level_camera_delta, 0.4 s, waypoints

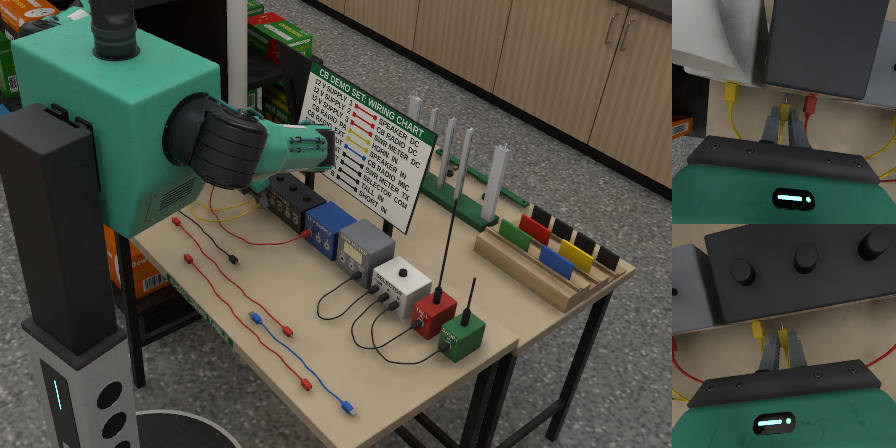R -118 1282 1769, 26 94 22, 64 0 -77, 14. L -261 1283 1938, 27 94 22, 64 0 -77, 14. Base. Camera 1335, 4 60 80, 100 -7 0

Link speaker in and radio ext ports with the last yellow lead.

R518500515500500500486 L518499514500500500486 B500500501
